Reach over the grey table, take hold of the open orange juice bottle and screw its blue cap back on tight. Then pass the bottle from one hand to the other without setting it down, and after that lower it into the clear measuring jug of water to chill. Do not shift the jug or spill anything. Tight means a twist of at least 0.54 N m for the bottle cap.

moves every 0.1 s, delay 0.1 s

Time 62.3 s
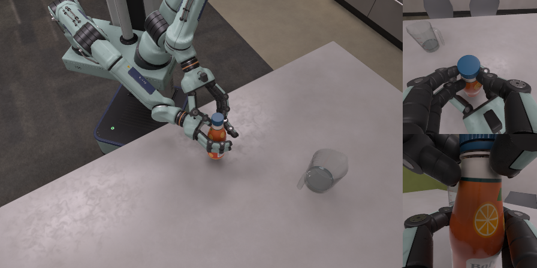C556 R528735399588501452452499412034t500469677i515524678m485527677e405686474 L514713408542567438417500444022t500522676i515472678m485483677e515628525

Rt500489500i500512500m500506501 Lt500492498i500508498m500505500
R500500500t500488500i500513500m500508501 Lt500492498i500505500m500507499
Rt500488500i500512500m500510500 Lt500511506i500491505m500491505
Rt500488500i500512500m500512500 Li500494505m500495504
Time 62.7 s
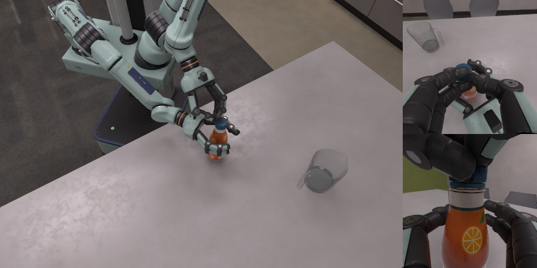C556 R528735399588500452452499412060t500456677i515538678m485539678e405686474 L513713408542567438417500444000t500506671i515490673m485495674e515628525

Rt500488500i500512500m500512500 Lt500511505i500497504m500498504
Rt500491500i500510500m500510500 Lm500501502
Rt500495500 Li500504501m500503501
Rt500499500 Li500505500
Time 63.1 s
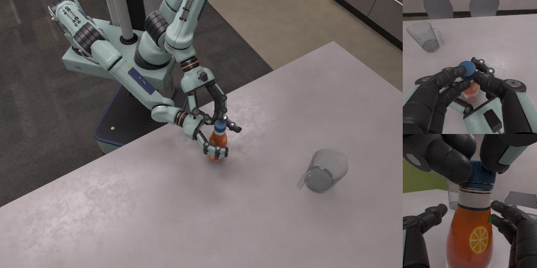C556 R528735399588500452452499412087t500442677i515552678m485552678e405686474 L514713408542567438417500444006t500517676i515485678m485492678e515628525

Rt500501500m500502500 Li500505500m500501500
Rt500502500i500501500 Li500506500
Lt500495498i500504498m500504498
R500502500t500503500i500497500m500497500 L499498501t500496499i500500499m500501499
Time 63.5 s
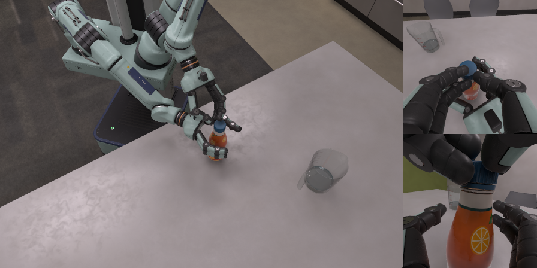C556 R528735399588500452452499412091t500441677i515555678m485555678e405686474 L514713408542567438417500444003t500517677i515490678m485494678e515628525

R501505499t500506500i500493500m500493500 L498494503t500508500i500487500m500487501
R502510499t500509500i500490500m500490500 L497489505500501500500t500524502i500471502m500469502
R502514499t500511500i500488500m500488500 L496485507500503500500t500525501i500474501m500464501
R503516499t500511500i500495500m500495500 L497483509500504500500t500521500i500477500m500470499
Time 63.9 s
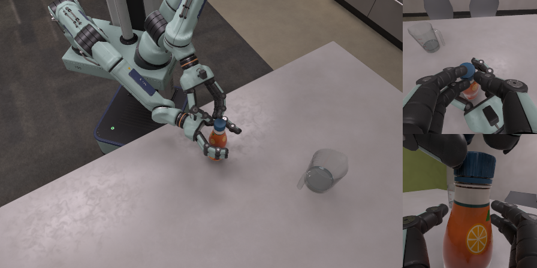C556 R528737399588500452452499412080t500447677i515550678m485550678e405688474 L513711409541567438417500445018t500523677i515481678m485485678e517629527

R503516498t500505500i500495500m500495500 L498482510500506500500i500486499m500484499
R503517498t500504500i500497500m500497500 L499482510500507500500m500494500
R503517498t500504499i500495499m500495499 L500481510500508500500m500499500
R503515498t500501500i500499500m500499500 L500483509500507500500t500501500
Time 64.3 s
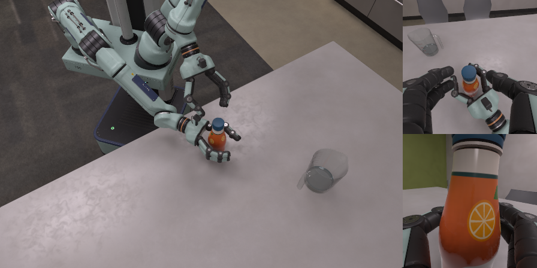C556 R529745398588500452452499412064t500456677i515542678m485543678e407695473 L512703413536567435412500452064t500543677i515458678m485456678e523634537

R502511499t500501500i500499500m500499500 L501488508500505500500
R501508499 L501493505500503500500
hold
hold
